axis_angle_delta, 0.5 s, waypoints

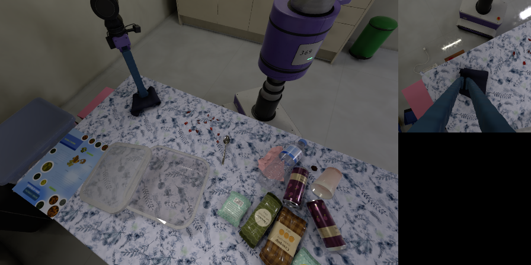R 38 -845 38, 0 -1 -100, 98 20 0, 3. Camera 794 -712 720, -52 10 -85, 27 96 -5

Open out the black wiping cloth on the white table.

position: 0.0 0.0 0.0; rotation: 0.96 -0.12 -0.27 0.1; gripper: 0.0
